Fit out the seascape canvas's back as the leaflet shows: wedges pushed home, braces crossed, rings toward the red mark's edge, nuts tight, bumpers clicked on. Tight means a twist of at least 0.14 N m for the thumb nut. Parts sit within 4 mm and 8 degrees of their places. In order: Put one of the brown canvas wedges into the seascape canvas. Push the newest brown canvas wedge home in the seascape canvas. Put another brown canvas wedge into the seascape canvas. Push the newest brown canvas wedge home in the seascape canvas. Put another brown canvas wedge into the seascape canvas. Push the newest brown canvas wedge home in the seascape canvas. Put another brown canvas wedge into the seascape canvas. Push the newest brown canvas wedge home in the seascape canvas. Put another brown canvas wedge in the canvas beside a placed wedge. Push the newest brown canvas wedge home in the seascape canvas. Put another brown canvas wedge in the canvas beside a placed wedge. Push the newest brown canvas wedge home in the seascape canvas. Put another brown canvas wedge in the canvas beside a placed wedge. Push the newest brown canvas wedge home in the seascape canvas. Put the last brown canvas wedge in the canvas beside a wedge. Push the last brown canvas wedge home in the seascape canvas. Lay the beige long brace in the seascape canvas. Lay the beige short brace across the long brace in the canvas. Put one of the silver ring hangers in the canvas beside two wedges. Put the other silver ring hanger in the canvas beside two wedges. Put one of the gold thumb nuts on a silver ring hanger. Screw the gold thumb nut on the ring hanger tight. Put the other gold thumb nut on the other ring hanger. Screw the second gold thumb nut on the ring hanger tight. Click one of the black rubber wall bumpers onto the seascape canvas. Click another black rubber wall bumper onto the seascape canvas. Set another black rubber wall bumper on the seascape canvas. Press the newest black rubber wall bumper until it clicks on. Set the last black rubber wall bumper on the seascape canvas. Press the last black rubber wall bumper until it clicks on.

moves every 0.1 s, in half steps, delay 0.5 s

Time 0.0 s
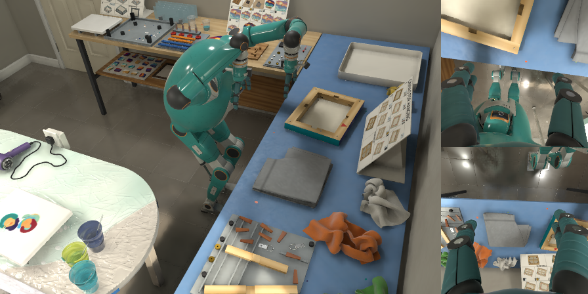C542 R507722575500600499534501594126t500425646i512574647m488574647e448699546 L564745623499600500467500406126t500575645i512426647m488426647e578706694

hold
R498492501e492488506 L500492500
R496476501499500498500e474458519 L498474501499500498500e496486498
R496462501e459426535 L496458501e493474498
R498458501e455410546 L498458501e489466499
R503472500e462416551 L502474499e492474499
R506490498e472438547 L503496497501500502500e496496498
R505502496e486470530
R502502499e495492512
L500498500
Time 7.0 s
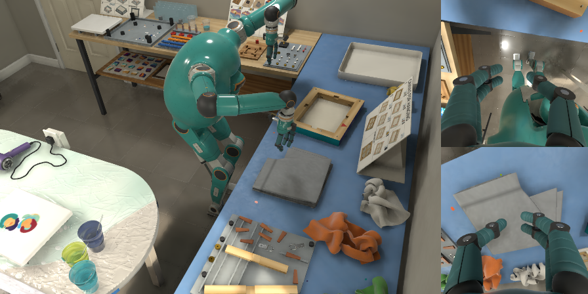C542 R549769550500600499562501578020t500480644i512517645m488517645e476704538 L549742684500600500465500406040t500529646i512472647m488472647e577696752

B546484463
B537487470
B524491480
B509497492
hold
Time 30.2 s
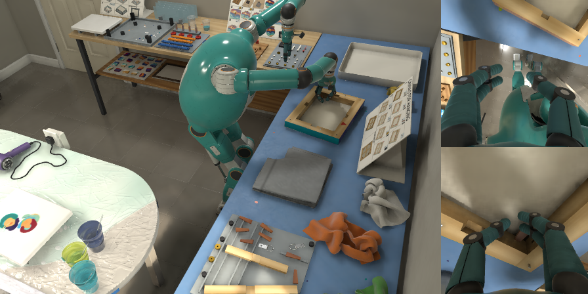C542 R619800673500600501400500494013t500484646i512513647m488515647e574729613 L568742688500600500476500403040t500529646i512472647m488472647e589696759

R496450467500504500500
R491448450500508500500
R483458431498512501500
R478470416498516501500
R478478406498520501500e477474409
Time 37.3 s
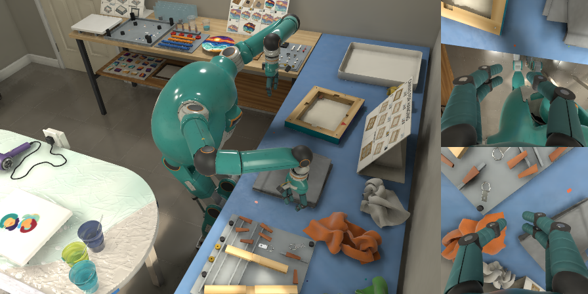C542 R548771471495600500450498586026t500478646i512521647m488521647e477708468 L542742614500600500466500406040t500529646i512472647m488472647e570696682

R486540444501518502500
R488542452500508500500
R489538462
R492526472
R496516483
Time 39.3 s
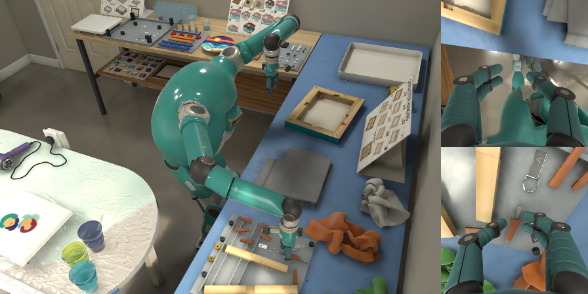C542 R539797440500600500507500600026t500478646i512521647m488521647e473717465 L542742614500600500466500406040t500529646i512472647m488472647e570696682

hold
Rt500506500i500495500m500495500
Rt500506500i500494500m500494500
Rt500505500i500495500m500495500
Rt500505500i500494500m500494500
Rt500506500i500494500m500494500
Rt500500499i500494500m500499500
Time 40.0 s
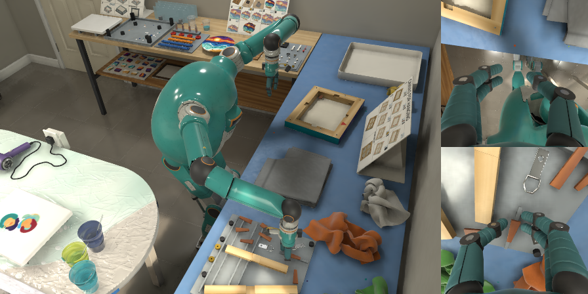C542 R539797440500600500507500600020t500481646i512518647m488517647e473717465 L542742614500600500466500406040t500529646i512472647m488472647e570696682

Rt500499499i500494499m500500499
Rt500504499i500498499m500496498
Rt500508498i500497498m500493498
Rm500493498
Ri500499499
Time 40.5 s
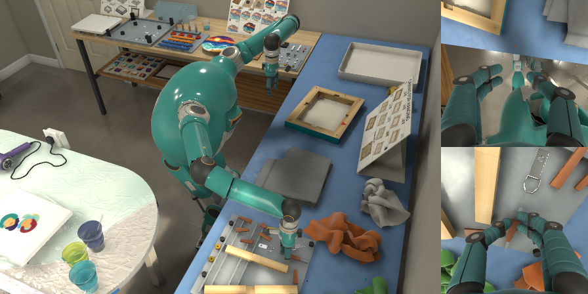C542 R539797440500600500507500600006t500488646i512511647m488512648e472717465 L542742614500600500466500406040t500529646i512472647m488472647e570696682

R500500500t500505498m500494498
R500496500t500506497i500499499
R500484503t500507497i500498499m500493497
R501468504t500507497i500498499m500492497
R505456512500492500500t500508496i500498499
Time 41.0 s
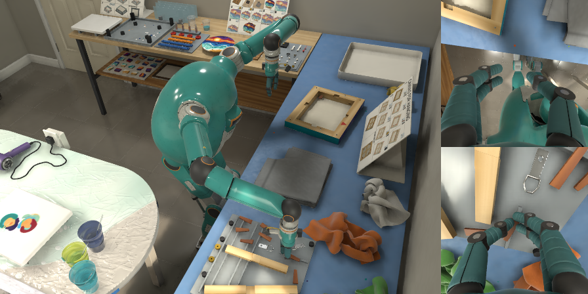C542 R539797440500600500507500600000t500491645i512505645m488510647e472717465 L542742614500600500466500406040t500529646i512472647m488472647e570696682

R509450523500480500500
R516452544501468502500
R522462563501454502500t500507497m500491496
R528472579503442500500
R530478587503436500500
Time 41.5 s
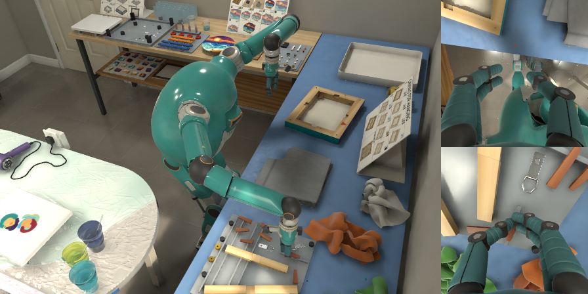C542 R539793440500600500507500600000t500492645i512504644m488510647e472715465 L542742614500600500466500406040t500529646i512472647m488472647e570696682

R533480591501434502500
R533482591501432502500
R533482591501432502500e538494507
R533482591501432502500e542492509
R531482592503434503500e549494514
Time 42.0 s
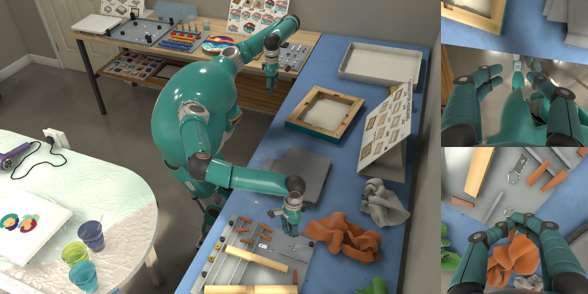C542 R544782454500600501471499596000t500493644i512503644m488510647e471712466 L542742614500600500466500406040t500529646i512472647m488472647e570696682

R532484593503432503500
R534480592501432502500
R530482590501434502500
R529482586501438502500
R527484574501446502500
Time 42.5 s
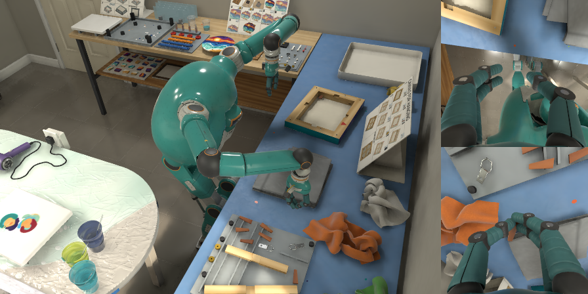C542 R553777479498600500419499559000t500493644i512503644m488510647e480710468 L542742614500600500466500406040t500529646i512472647m488472647e570696682

R521488558501456502500
R514492538500470500500
R508496522500484500500
hold
R501500502
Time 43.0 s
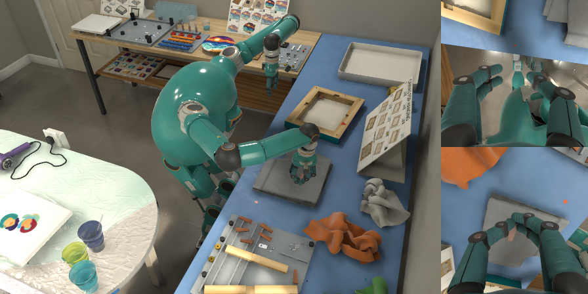C542 R561772504496600499400496499000t500493644i512503644m488510647e495710474 L542742614500600500466500406040t500529646i512472647m488472647e570696682

R500500500
hold
B500502504
B500509516
B499517531
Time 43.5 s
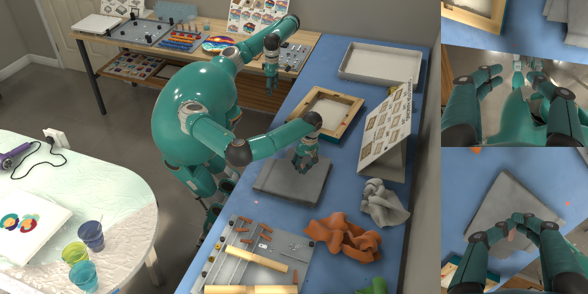C542 R564770514496600498404496474000t500493644i512503644m488510647e502710478 L542742614500600500466500406040t500529646i512472647m488472647e570696682

B499524543
B499527549
B499527548
B499522540
B499514526
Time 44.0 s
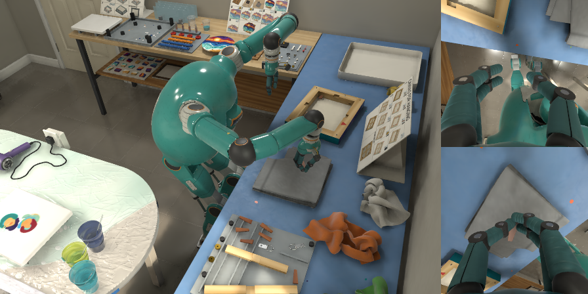C542 R568770519496600499404496471000t500493644i512503644m488510647e505710480 L542742618500600501469501405040t500529646i512472647m488472647e569696686

hold
R498502494502500499500
R500502494
hold
hold
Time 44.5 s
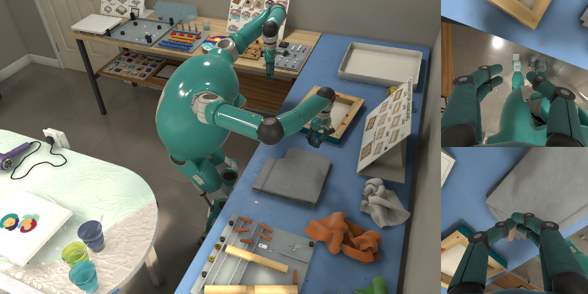C542 R584770553496600497411495455000t500493644i512503644m488510647e529710502 L543742646500600500486500401040t500529646i512472647m488472647e557696716

hold
hold
R500500500500498500500
R502500512500490500500
R503502529500480500500
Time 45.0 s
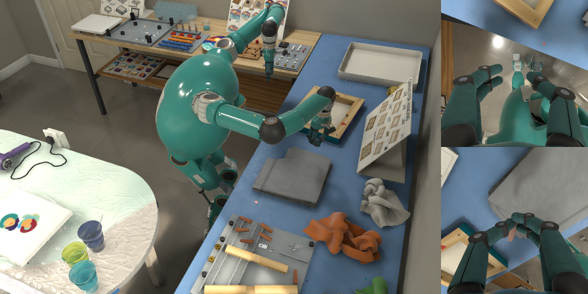C542 R585770553497600498411496455000t500493644i512503644m488510647e531711504 L542742646500600500486500401040t500529646i512472647m488472647e555696719

R506502550500462500500
R507502570498446501500
R508504590498432501500
R510506602498422501500
R512506606498418501500
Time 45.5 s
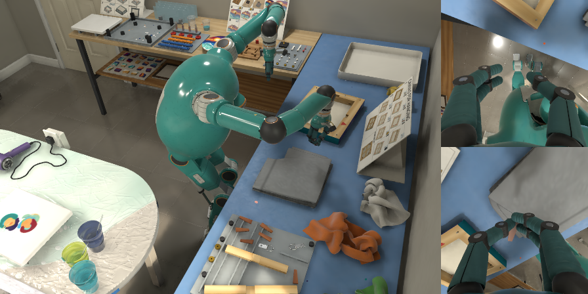C542 R585770555497600498413496450000t500493644i512503644m488510647e532711505 L542742646500600500486500401040t500529646i512472647m488472647e555696719

R512506606500418500500
R510506604500418500500e539500580
R510504604499418498500
R509504606499418498500
R510506604500418500500
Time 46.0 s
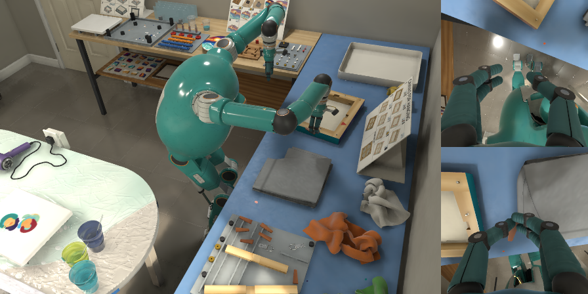C542 R587771578498600495458495410000t500493644i512503644m488510647e543713518 L542742647500600500486500401040t500529646i512472647m488472647e555696719

R511512599500426500500
R510518592499438498500
R508530583500456497500
R506538571502472499500
R507544557500486500500
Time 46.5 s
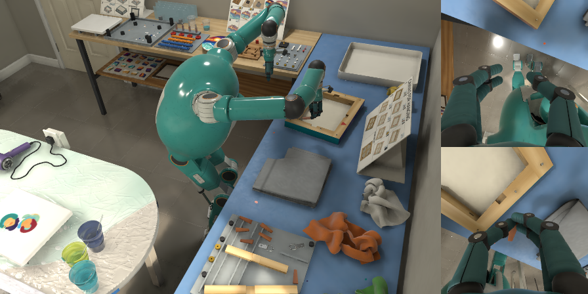C542 R590773607503600494534493406000t500493644i512503644m488510647e554714541 L542742647500600500486500401040t500529646i512472647m488472647e555696719

R505542543
R502532530
R503520519502500499500
R501510507
hold
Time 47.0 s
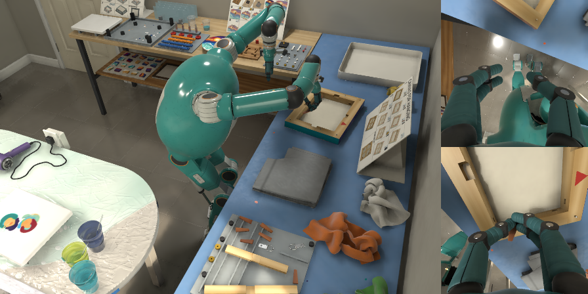C542 R592780630505600496572493431000t500493644i512503644m488510647e557719564 L542742647500600500486500401040t500529646i512472647m488472647e555696719

hold
hold
R500508500498498501500
R499520498497498505500
R497534497495498510500
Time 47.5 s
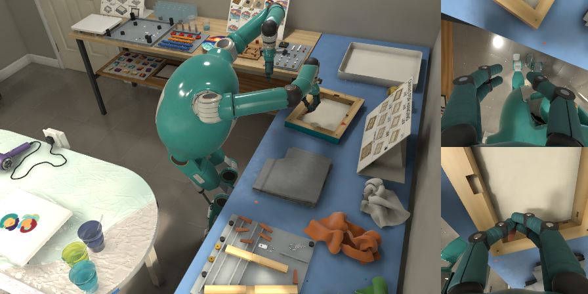C542 R592786636506600496572493431000t500493644i512503644m488510647e556723572 L542742647500600500486500401040t500529646i512472647m488472647e555696719

R498542494493496511500
R496538493493498511500
R495530494495498507500
R496518495
R497508497
hold
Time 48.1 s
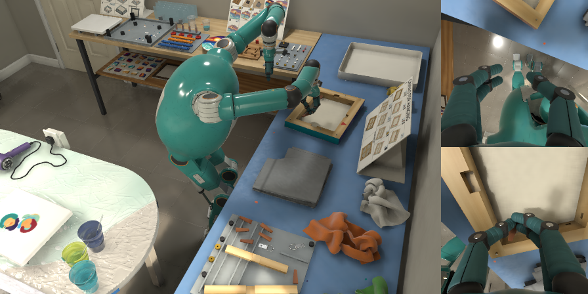C542 R592791636502600494573494432000t500493644i512503644m488510647e556725574 L542742647500600500486500401040t500529646i512472647m488472647e555696719

hold
R499502498
R497502497500500503500
R496502495500498503500
R495504497
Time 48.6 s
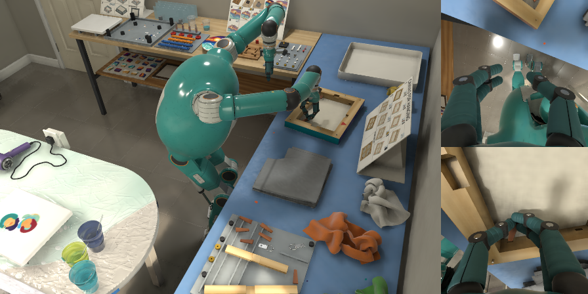C542 R591798634497599490575496434000t500493644i512503644m488510647e556729576 L542742647500600500486500401040t500529646i512472647m488472647e555696719

R497504497
R497504497
R497504497
R497504497
R497504497502500499500
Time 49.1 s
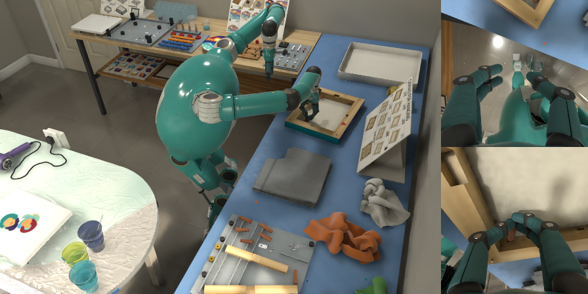C542 R590798634496599490575496434000t500493644i512503644m488510647e556730575 L542742647500600500486500401040t500529646i512472647m488472647e555696719

R495502497
R495500497503500497500
R497498497502500496500
R497498497502500496500
R497498500
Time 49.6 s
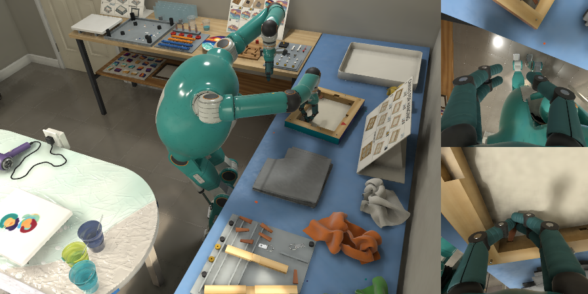C542 R589799633496599490575496434000t500493644i512503644m488510647e556730574 L542742647500600500486500401040t500529646i512472647m488472647e555696719

R499498498502500499500
hold
R500500500
hold
hold
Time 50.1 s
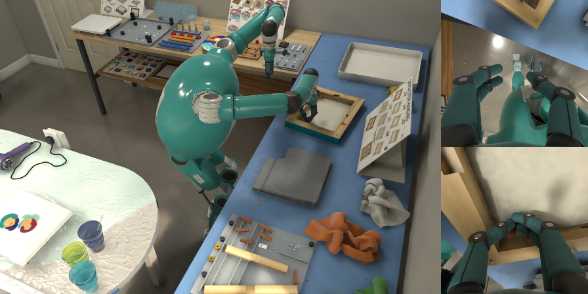C542 R588799632499600492575495434000t500493644i512503644m488510647e557730570 L542742647500600500486500401040t500529646i512472647m488472647e555696719

R500500500502500499500
R497498500
R496498498502500496500
R495496497503500495500
R496496495503500495500
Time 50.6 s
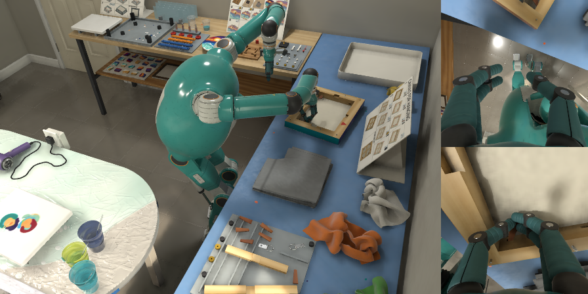C542 R588799632500600492575495434000t500493644i512503644m488510647e557730569 L542742647500600500486500401040t500529646i512472647m488472647e555696719

R497498497
hold
hold
hold
Rt500503498i500501500m500494497
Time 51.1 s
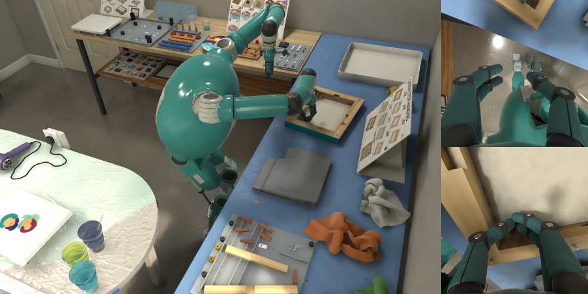C542 R587798631503600495575494434000t500493644i512503644m488510647e557729567 L542742647500600500486500401040t500529646i512472647m488472647e555696719

R502500499t500497500i500507502m500499498
Rt500492501i500510502m500503499
Rt500492501i500509502m500505500
Rt500494501
Rt500498501
R504500499503500500500m500501500
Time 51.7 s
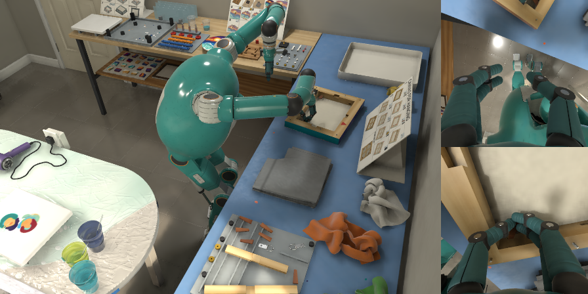C542 R587798631504600495575494434000t500493644i512504644m488510647e557729566 L542742647500600500486500401040t500529646i512472647m488472647e555696719

R510498499504500502500
R518500500507500505500
R524504500511500507500
R520508496
R516510491
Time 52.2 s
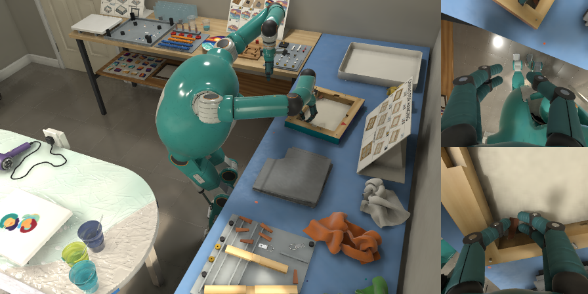C542 R587798631504600495575494434012t500485646i512513646m488514647e557729566 L542742647500600500486500401040t500529646i512472647m488472647e555696719

R508508491
R499504490
R494500492
R492496497501500502500
R488496502
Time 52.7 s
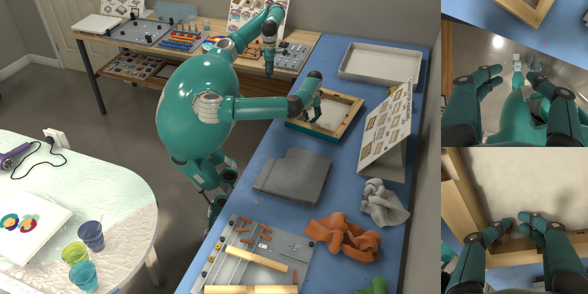C542 R592799631500600501575501434012t500485646i512514646m488514646e557731565 L542742647500600500486500401040t500529646i512472647m488472647e555696719

R487496503t500499500
R490498503
R494498505
R498500507
R502500509
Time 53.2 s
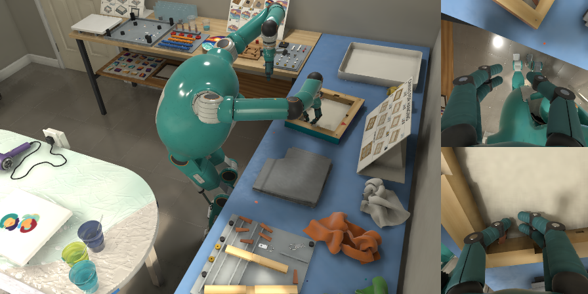C542 R592799629500600502575502434011t500485646i512514646m488514646e557731563 L542742647500600500486500401040t500529646i512472647m488472647e555696719

hold
hold
hold
R503504500
R506506500499500498500
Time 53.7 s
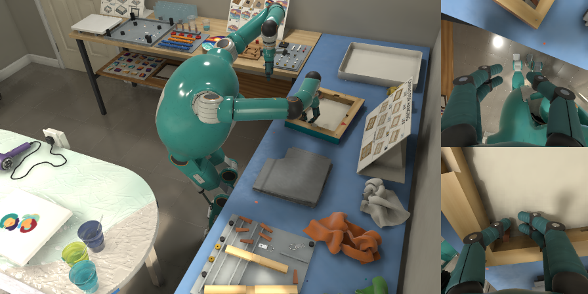C542 R590799630500600502575502434012t500485646i512514646m488514646e557731563 L542742647500600500486500401040t500529646i512472647m488472647e555696719

R507506499
R506504498
R499504496
R494502492
R491500492
R490500495
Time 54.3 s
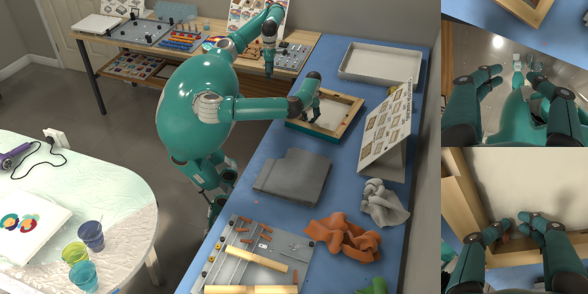C542 R591800631500600502575501434012t500485646i512514646m488514646e557731564 L542742647500600500486500401040t500529646i512472647m488472647e555696719

R489500496
R490500495
R490500495
R492500494
R493500495
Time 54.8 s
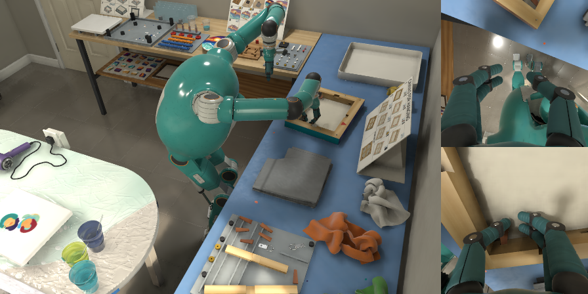C542 R590800629500600501575501434012t500485646i512514646m488514646e557732563 L542742647500600500486500401040t500529646i512472647m488472647e555696719

R495500497
R496500498
hold
hold
R502496499t500494500i500507500m500506500
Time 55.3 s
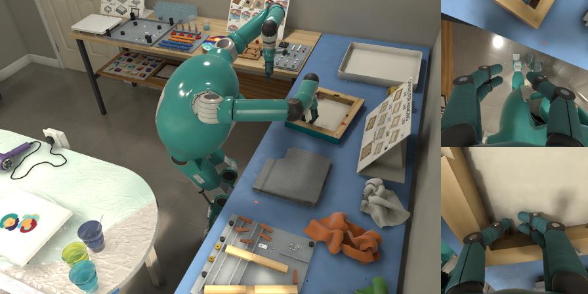C542 R588800628500600502575501434012t500485646i512514646m488514646e557731560 L542742647500600500486500401040t500529646i512472647m488472647e555696719

R503492500t500493499
R506476500498502501500t500493499i500505500
R509460498500504500500t500495499m500502500
R507450486502514499500t500499500
R500448466500528500500t500502501
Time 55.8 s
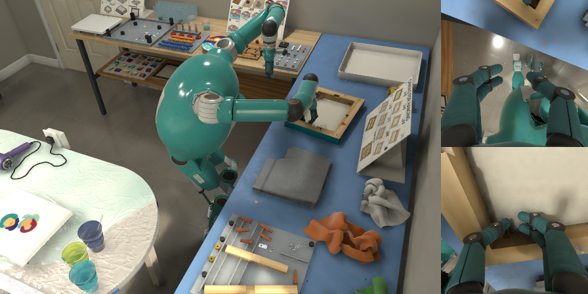C542 R587800628500600502575501434013t500484646i512514646m488515646e557731559 L542742647500600500486500401040t500529646i512472647m488472647e555696719

R490456442502546499500
R483468422500562497500
R479478410500572497500
R475482406500576497500
R474484401500578497500
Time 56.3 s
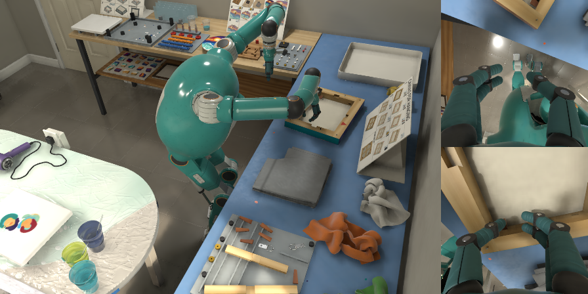C542 R589791626501600501569501428026t500477645i512520646m488520647e557727558 L542742647500600500486500401040t500529646i512472647m488472647e555696719

R477484402499578498500e461478415
R475486403499578498500e458474423
R474486401499580498500e452480422
R474486401499578498500
R475484403499578498500
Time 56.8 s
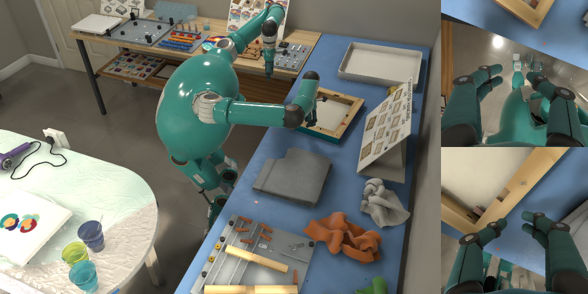C542 R584783602504600501513500401024t500479646i512520646m488520647e553721536 L542742647500600500486500401040t500529646i512472647m488472647e555696719

R476484405497578500500
R475484403497578500500
R477484402497578500500
R477484402497578500500
R475484403497578500500e437480460
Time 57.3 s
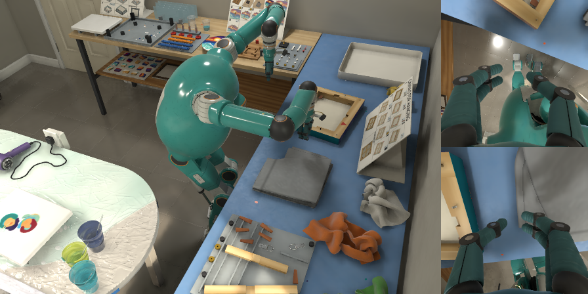C542 R577779575505600497442500419024t500479646i512520646m488520647e540716513 L542742647500600500486500401040t500529646i512472647m488472647e555697719

R475484403496578501500e435478464
R475484403496576501500
R475486403496576501500
R478490413497570503500
R482488426498558501500
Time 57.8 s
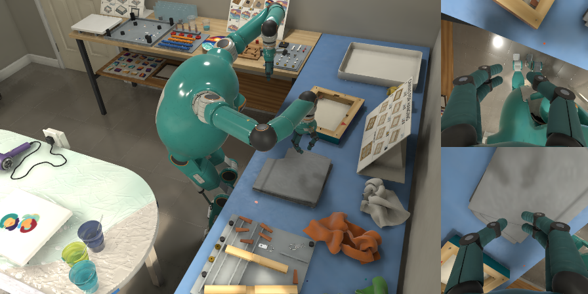C542 R570774547501600492402500481024t500479646i512520646m488520647e523712497 L542742647500600500486500401040t500529646i512472647m488472647e555696719

R489490447497542500500
R493494467498526501500
R495498485498512501500
hold
hold
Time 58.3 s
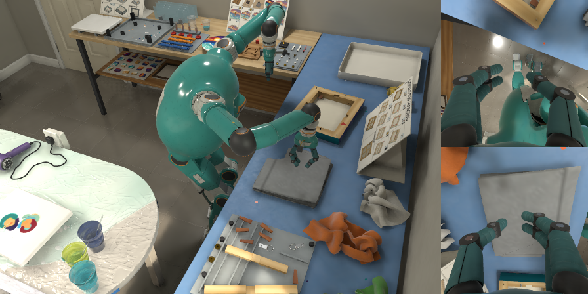C542 R564770522494599491413499549024t500479646i512520646m488520647e505708488 L542742647500600500486500401040t500529646i512472647m488472647e555696719

B500500499
B497500489
B491500472
B486501455
B484501447
B484501448
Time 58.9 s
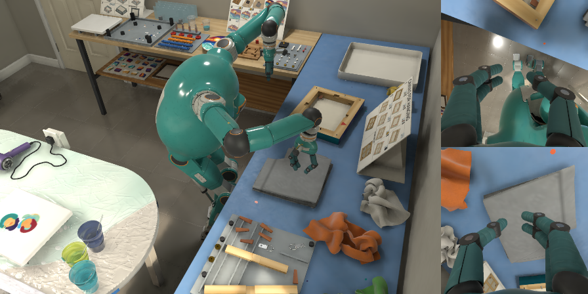C542 R562769516492599491423499563024t500479646i512520646m488520647e501707487 L542742647500600500486500401040t500529646i512472647m488472647e555696719

B487500458
B493500475
hold
hold
hold
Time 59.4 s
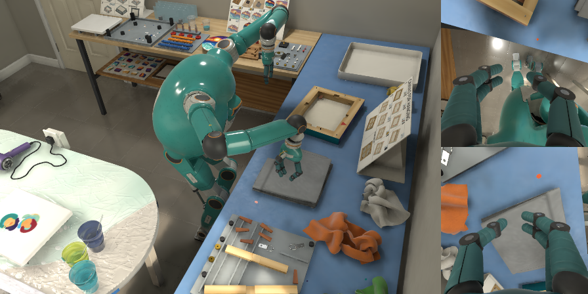C542 R543769506491599492431499572024t500479646i512520646m488520647e479707485 L539742638500600500474500403040t500529646i512472647m488472647e561696708

hold
hold
hold
hold
R498502494500510500500t500499500i500501500m500501500
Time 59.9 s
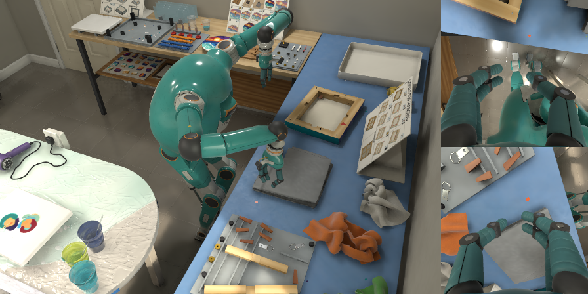C542 R530769500490599493437499577024t500479646i512520646m488520647e464707485 L537742632500600500466500406040t500529646i512472647m488472647e565696700

R497502487498522501500
R493506477498538504500
R490508467500556506500i500501500
R488510458498570507500
R485512452498578507500
